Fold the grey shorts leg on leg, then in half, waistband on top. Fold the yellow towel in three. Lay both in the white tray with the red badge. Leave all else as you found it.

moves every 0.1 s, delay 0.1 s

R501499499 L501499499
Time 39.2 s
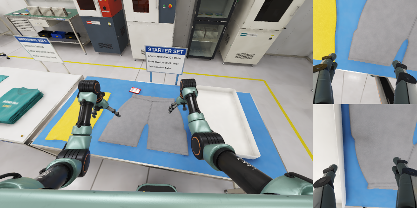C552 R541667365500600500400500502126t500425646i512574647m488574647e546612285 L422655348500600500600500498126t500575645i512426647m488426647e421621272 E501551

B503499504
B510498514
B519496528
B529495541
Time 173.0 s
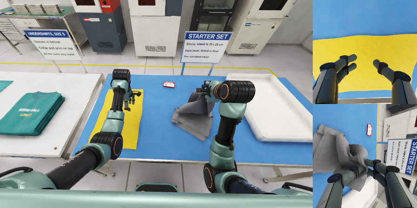C552 R560607352502570571502429570000t500490643i512507644m488507644e557628261 L457650363500600500486500401038t500528646i512473646m488473646e452613286 E501551

hold
hold
hold
hold
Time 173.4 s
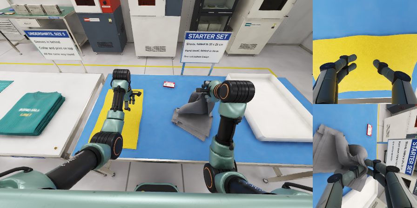C552 R560607352502571571502429571000t500490643i512507644m488507644e557628261 L457651363500600500486500401038t500528646i512473646m488473646e452613286 E501551

hold
hold
R500498499 L500498499
R500494499e500495501 L500494499e500494501
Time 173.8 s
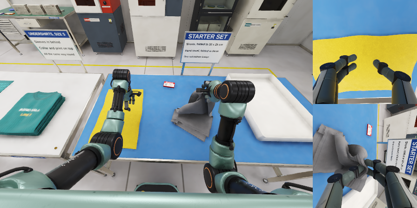C552 R560607352502571571502429571000t500490643i512507644m488507644e557628261 L457650363500600500486500401038t500528646i512473646m488473646e452613286 E501551

R499487499e500488501 L500487499e500487501
R499480498e499481501 L500481499e500481501
R500475498e500478503 L500475498e500478502
R500472498e501477506 L499473498e500477503
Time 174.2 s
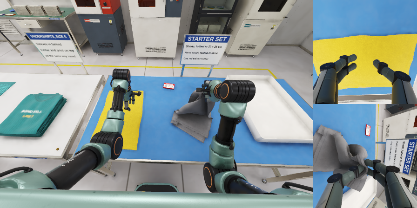C552 R560606352502571571502429571000t500490643i512507644m488507644e557627262 L457649363500600500486500401038t500528646i512473646m488473646e452613286 E501551

R500475499e500478504 L499475499e499478502
R499478499e500479501 L500479500e499478502
R499479499e500479500 L500480499e500478502
R500478498e500479500 L500479498e500478501
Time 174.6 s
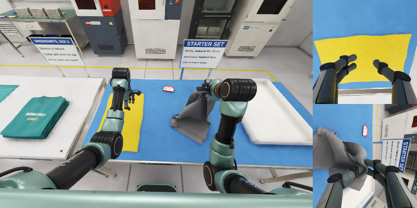C552 R560605352502571571502429571000t500490643i512507644m488507644e557628262 L457649363500600500486500401038t500528646i512473646m488473646e452614286 E501551

R500477498e500478501 L500477498e500478501
R500478498e500479501 L500479498e499478501
R499478499e500479501 L499479499e499478502
R499478499e500479501 L499478499e499478502
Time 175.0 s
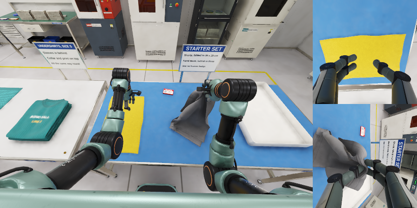C552 R560605352502571571502429571000t500490643i512507644m488506644e557628262 L457649363500600500486500401038t500528646i512473646m488473646e452614286 E501551

R500478499e500479501 L500479499e500479502
R500480498e500480500 L500481499e500479501
R500484498e500481496 L500485499e499480500
R499491498e500488495 L499491498e499487500
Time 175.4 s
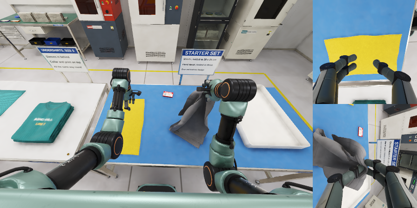C552 R560606352502571571502429571000t500490643i512507644m488506644e557628261 L457650363500600500486500401038t500528646i512473646m488473646e452613286 E501551

hold
hold
hold
R500498499
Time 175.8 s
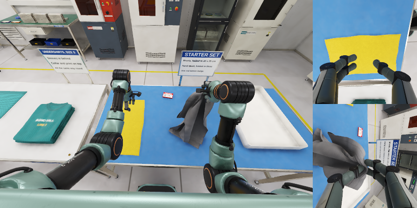C552 R560607352502571571502429571000t500490643i512507644m488506644e557628261 L457651363500600500486500401038t500528646i512473646m488473646e452613286 E501551

hold
hold
hold
hold
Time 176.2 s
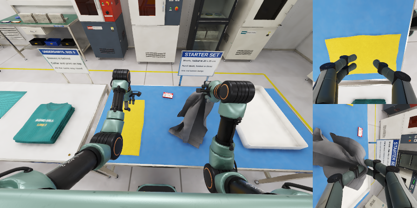C552 R560607352502571571502429571000t500490643i512507644m488506644e557628261 L457650363500600500486500401038t500528646i512473646m488473646e452613286 E501551

L500499499
hold
hold
hold
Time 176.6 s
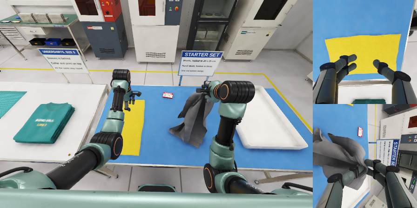C552 R560607352502571571502429571000t500490643i512507644m488506644e557628260 L457651363500600500486500401038t500528646i512473646m488473646e452613286 E501551

hold
hold
hold
hold
